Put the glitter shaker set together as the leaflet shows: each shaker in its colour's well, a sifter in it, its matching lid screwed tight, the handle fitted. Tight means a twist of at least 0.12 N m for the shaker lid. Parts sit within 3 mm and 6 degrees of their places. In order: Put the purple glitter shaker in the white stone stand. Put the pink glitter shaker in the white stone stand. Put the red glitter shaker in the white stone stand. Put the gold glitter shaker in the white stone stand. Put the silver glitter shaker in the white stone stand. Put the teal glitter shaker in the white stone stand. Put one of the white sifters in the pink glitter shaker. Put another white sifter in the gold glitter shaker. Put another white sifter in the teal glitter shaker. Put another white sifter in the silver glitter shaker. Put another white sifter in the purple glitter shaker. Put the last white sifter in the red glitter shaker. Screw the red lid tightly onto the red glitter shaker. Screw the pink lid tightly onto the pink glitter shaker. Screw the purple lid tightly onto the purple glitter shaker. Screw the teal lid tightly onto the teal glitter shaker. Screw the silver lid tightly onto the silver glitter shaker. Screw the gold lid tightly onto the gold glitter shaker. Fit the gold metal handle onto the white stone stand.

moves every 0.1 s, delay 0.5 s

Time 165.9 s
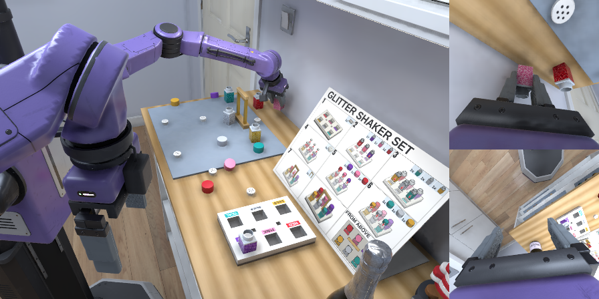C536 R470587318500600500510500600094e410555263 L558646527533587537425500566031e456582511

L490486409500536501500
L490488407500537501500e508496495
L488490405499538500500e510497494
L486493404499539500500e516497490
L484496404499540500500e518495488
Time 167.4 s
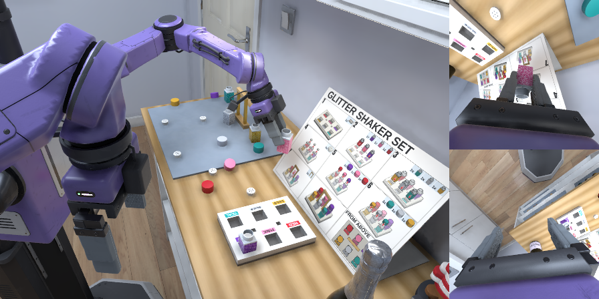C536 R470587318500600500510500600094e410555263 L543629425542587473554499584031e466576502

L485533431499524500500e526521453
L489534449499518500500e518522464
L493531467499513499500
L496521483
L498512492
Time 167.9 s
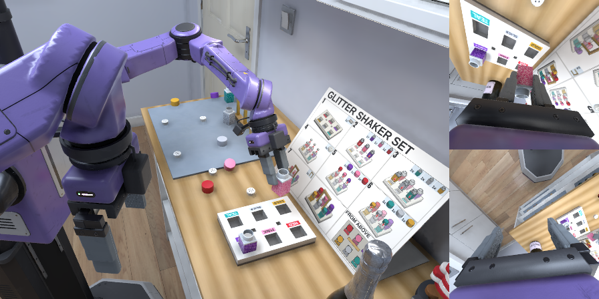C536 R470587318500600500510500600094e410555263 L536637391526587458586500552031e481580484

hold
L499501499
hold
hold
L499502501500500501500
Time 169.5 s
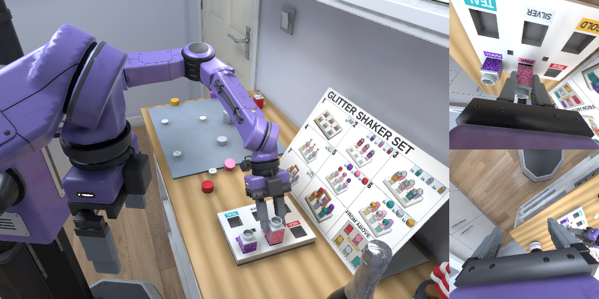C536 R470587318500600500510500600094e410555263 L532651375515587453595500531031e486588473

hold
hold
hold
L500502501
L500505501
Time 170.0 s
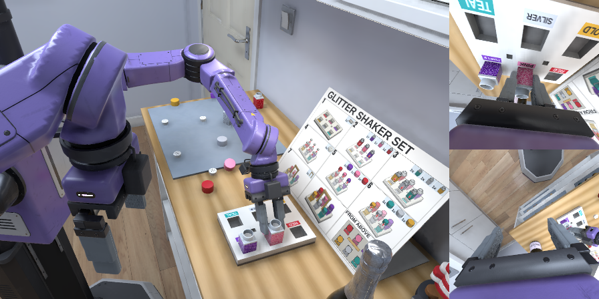C536 R470587318500600500510500600094e410555263 L532654375516587453595500531031e486589473

L500506500
L501505500
L501503500
hold
hold
hold
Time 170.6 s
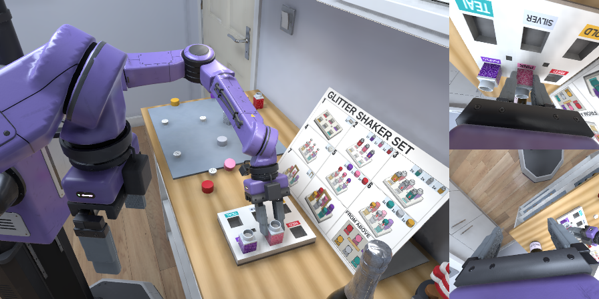C536 R470587318500600500510500600094e410555263 L532655375516587453595500531031e486589473

L500501500500500500515
hold
hold
hold
L500497500
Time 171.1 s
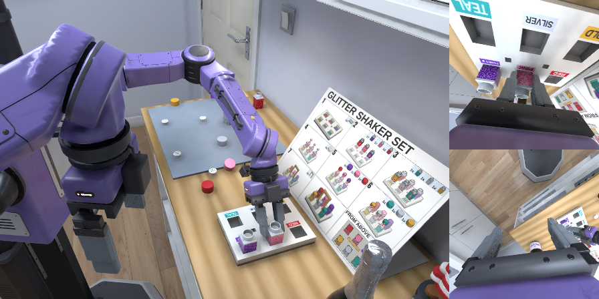C536 R470587318500600500510500600094e410555263 L532656375516587453595500531031e486589473

L500487500e500497502
L501474500e499492503
L501464501500499500500
L501461505500498500508
L501466522501495500500
L503474541502491501500e486483530
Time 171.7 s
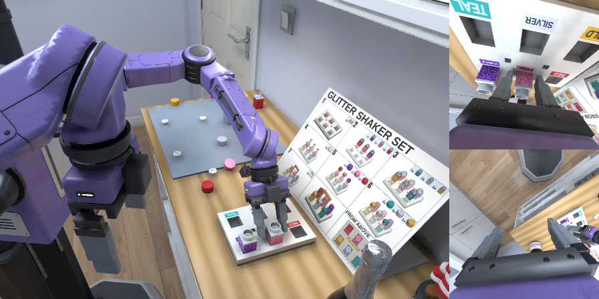C536 R470587318500600500510500600094e410555263 L532656375516587453595500531046e486589473

L505481563503486502500e478486543
L506484577504482502500e472489549
L505488588504479503500e465493554
L504492593504478503500
L504497594504476504500
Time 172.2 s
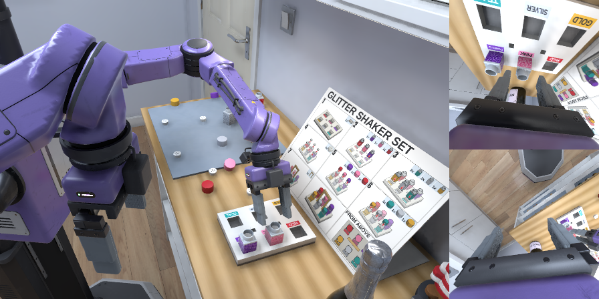C536 R470587318500600500510500600094e410555263 L533643378517587454594500534054e484582478

L505498594505475504500
L505498594505474504500e459501537
L504498594505474505500e460505533
L502497595504474505500e461508529
L501496596504473506500e461507526
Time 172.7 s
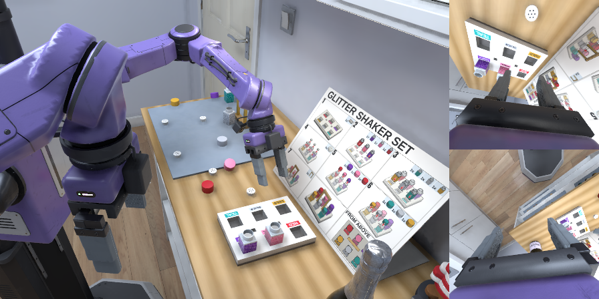C536 R470587318500600500510500600094e410555263 L535637409525589463582500557054e470579498

L501497597503473506500e463507522
L501500597503472506500e469508517
L501504596503473506500e472509514
L501508596503473506500
L500509595502473506500
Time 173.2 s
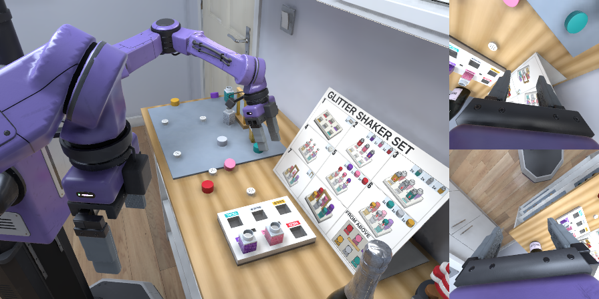C536 R470587318500600500510500600094e410555263 L537636445531593478558500582054e454581512

L500510594502473506500
L502509591501474506500
L504509589501475506500
L504511588501476505500
L502513588501477505500
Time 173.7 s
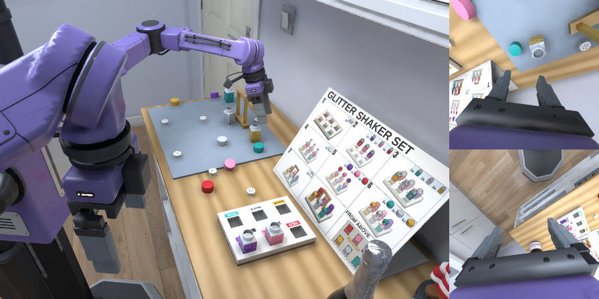C536 R470587318500600500510500600094e410555263 L538636483529595492525501597054e443584518

L501514585500479505500
L501512580500481504500
L502509565500486503500e528504487
L502506549501490501500e524505489
L502504529501494501500
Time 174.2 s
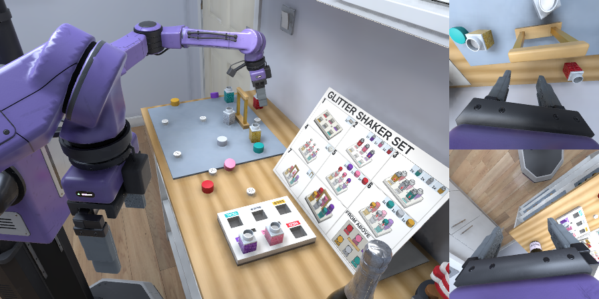C536 R470587318500600500510500600094e410555263 L540640518522598501490501600054e444584517

hold
hold
hold
hold
hold
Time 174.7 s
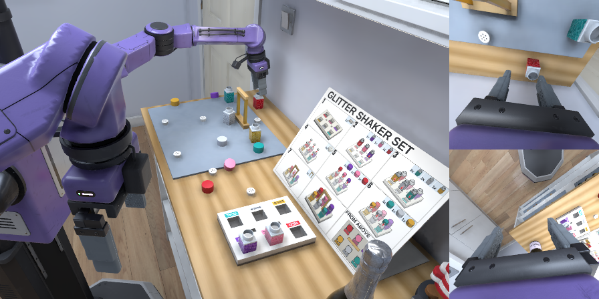C536 R470587318500600500510500600094e410555263 L541644545516599504470501595054e454585513

hold
L499507500
L498515500500499500500
L498525500
L498529500
L499528500
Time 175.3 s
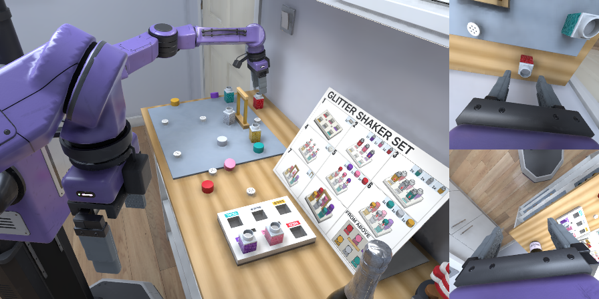C536 R470587318500600500510500600094e410555263 L541644547516599505468500595054e455585512

L499522500
L500513500
L500506500
L500502500
L500501500500500500460
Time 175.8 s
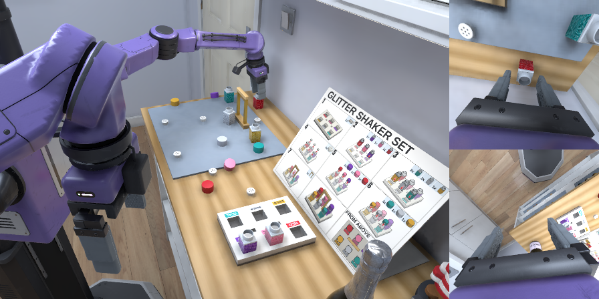C536 R470587318500600500510500600094e410555263 L540653547516599505467500594054e455587512

L500500500500500500460
L500500500500500500460
L500500500500500500490
L500500500500500500490
L500500500500500500490
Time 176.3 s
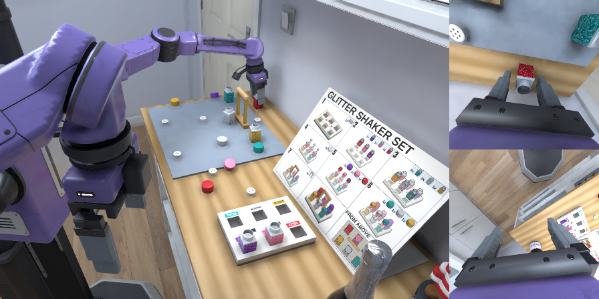C536 R470587318500600500510500600094e410555263 L540656547516599505467500594043e456588512

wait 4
L501489496
L502478490
L502465473
L502459455
L503458438
L504461428
L505468422e494493502
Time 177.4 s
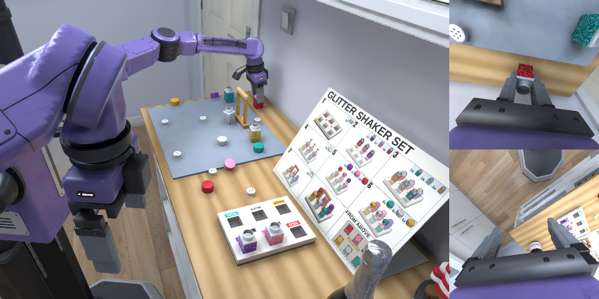C536 R470587318500600500510500600094e410555263 L541654546516599505467500594031e455587512

L506474418
L506479416
L505481415
L504483414
L503485413
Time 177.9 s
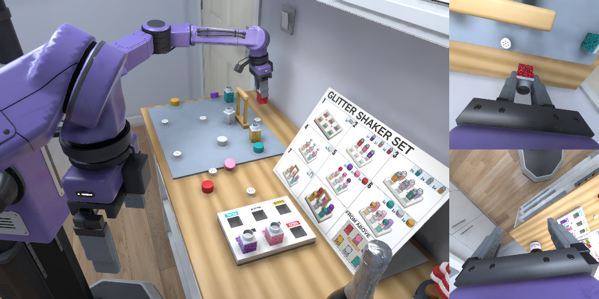C536 R470587318500600500510500600094e410555263 L542639524516598506467500594031e449582515

L504488412e526486480
L505490413e530484475
L505493413500501500500e533487471
L504495414
L504499415
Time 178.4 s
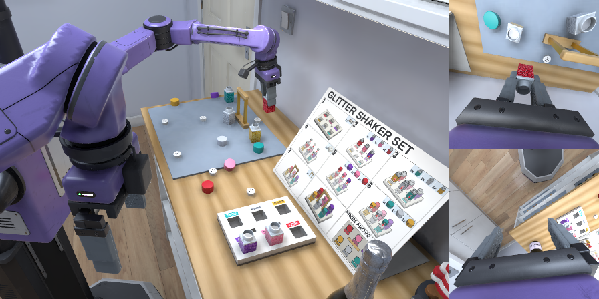C536 R470587318500600500510500600094e411555263 L544631491516598506467500594031e454577511

L504502415499501500500
L504504415e535491454
L504505415e534494450
L506507415e533497445
L508510414e531498438
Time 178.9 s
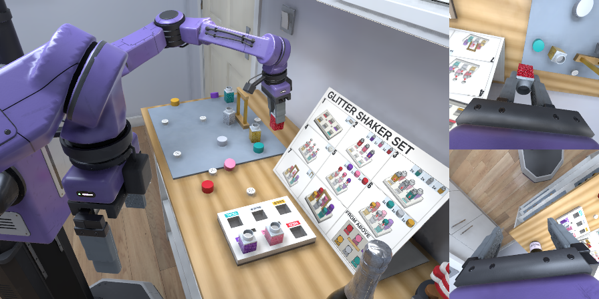C536 R470587318500600500510500600094e410555263 L546629456516599506467499594031e467571500

L508513414e528502434
L507515414e524507431
L505519416e520512429
L504522418e515517428
L503528426e510522432
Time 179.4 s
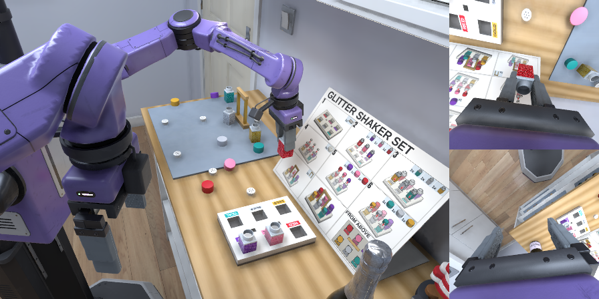C536 R470587318500600500510500600094e410555263 L548631423515599506468499595031e480568479

L502531437e505525441
L501531455
L500526472
L501517487
hold
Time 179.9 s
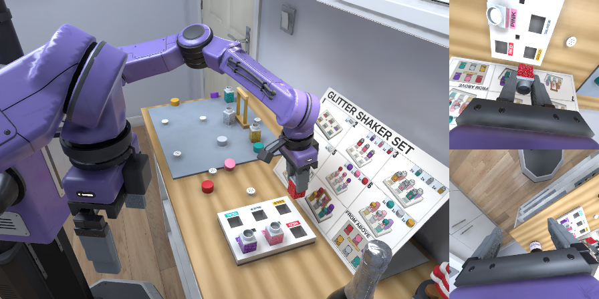C536 R470587318500600500510500600094e410555263 L550639390515599506468499595031e488573451

hold
hold
L500500500
hold
L500501500
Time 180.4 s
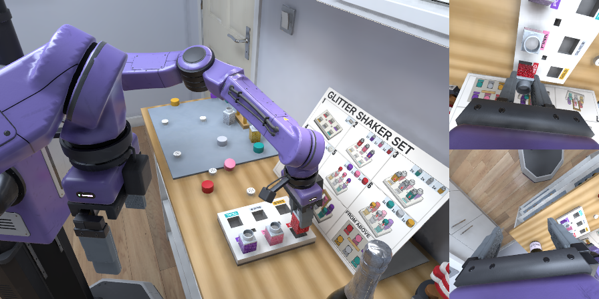C536 R470587318500600500510500600094e410555263 L550648378516599505468500595031e488579439

L499504500
L499506500
L499506500
L499505500
L499505500
L500506500
L500507500
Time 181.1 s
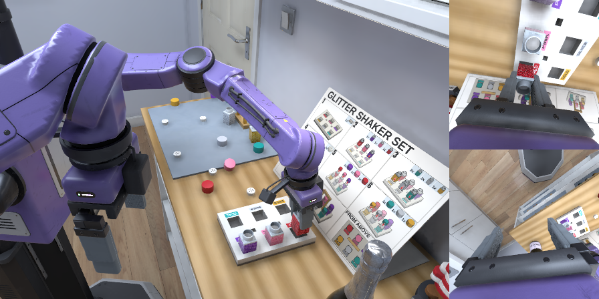C536 R470587318500600500510500600094e410555263 L550649378516599505468500595031e488580439

L500506500
L500504500
hold
hold
hold
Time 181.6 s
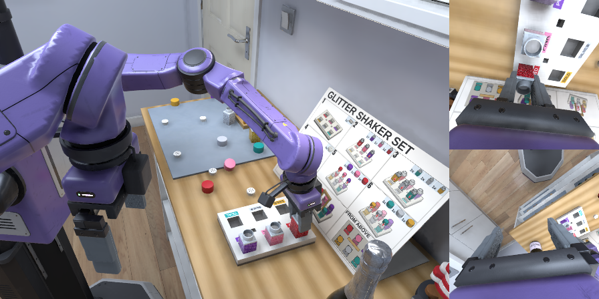C536 R470587318500600500510500600094e410555263 L550651378516599505468500595031e488581439

L500502500
L500504501
L500505501
L500504500
L500503500
hold
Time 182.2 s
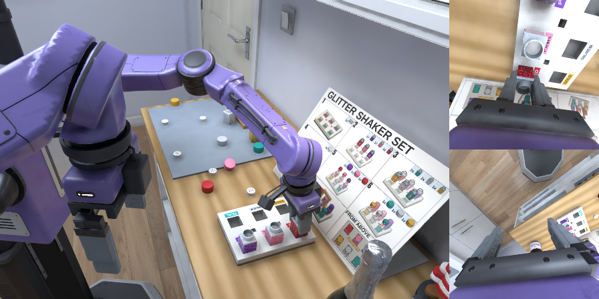C536 R470587318500600500510500600094e410555263 L550653378516599505468500595031e488581438

hold
hold
L500500500500500500515
hold
hold
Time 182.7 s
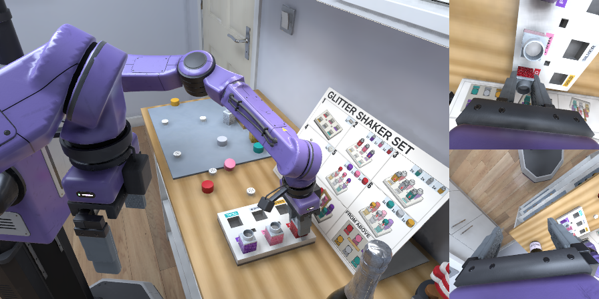C536 R470587318500600500510500600094e410555263 L550654378516599505468500595031e488582438

hold
L500498500
L499489501
L499477501
L499466504e499484509
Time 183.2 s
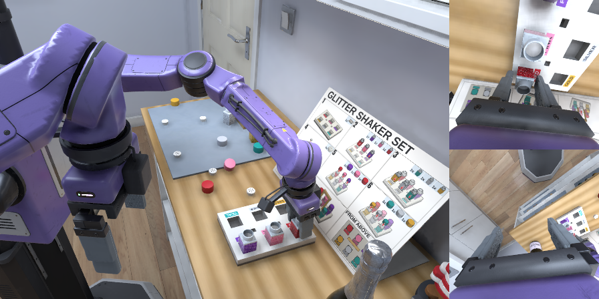C536 R470587318500600500510500600094e410555263 L550655378516599505468500595046e488582438

L499461510500501501508e499482513
L496466526e500482530
L493473545500502502500
L489483564499502503500
L487489575499502504500e490486574
L484495581499503504500e485493577
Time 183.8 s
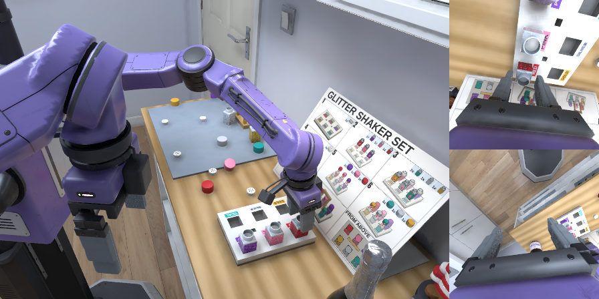C536 R470587318500600500510500600094e410555263 L549646379516599505468500595046e488578440

L483498582499503505500e480498574
L483501583499503505500e475502571
L483501585499503505500e471505567
L483502585499503505500e467507563
L483502585500503505500e465509557
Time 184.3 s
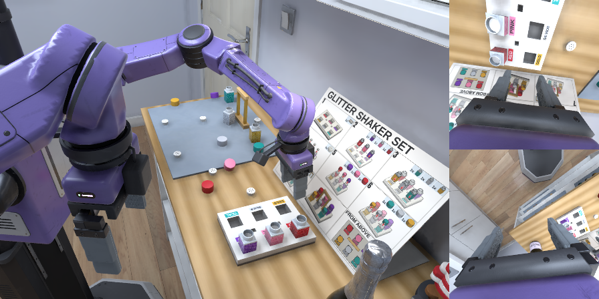C536 R470587318500600500510500600094e410555263 L546638402513599503471501596054e486571464

L484502584500503505500e463510551
L485503584500503505500e462512546
L486503585499503505500e460513542
L487503585e463515536
L488504582500502504500
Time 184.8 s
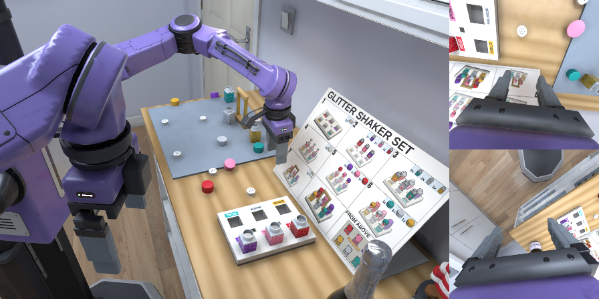C536 R470587318500600500510500600094e410555263 L540638435508600501475501597054e474573491

L489505574500502503500
L490508558
L492509540500501502500
L494508523
hold
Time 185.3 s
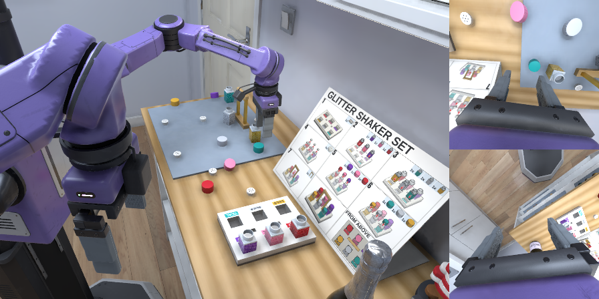C536 R470587318500600500510500600094e410555263 L535639467503600500479501598054e459578508

hold
hold
hold
L499513500
L499526500
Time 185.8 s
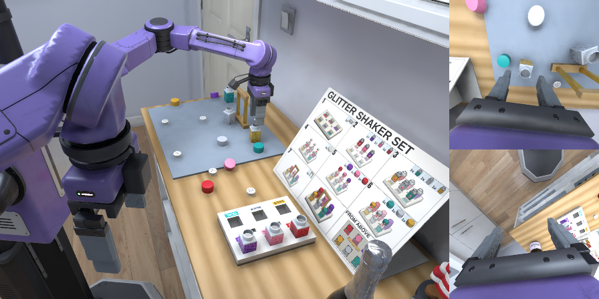C536 R470587318500600500510500600094e410555263 L532642484500600499480501598054e453580513

L499535499
L500534498
L500524499
hold
hold
L500500500500500500460
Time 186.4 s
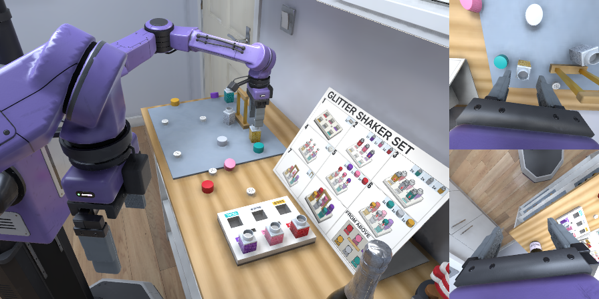C536 R470587318500600500510500600094e410555263 L531647484500600500480500598054e453582513

L500500500500500500460
L500500500500500500463
hold
hold
hold
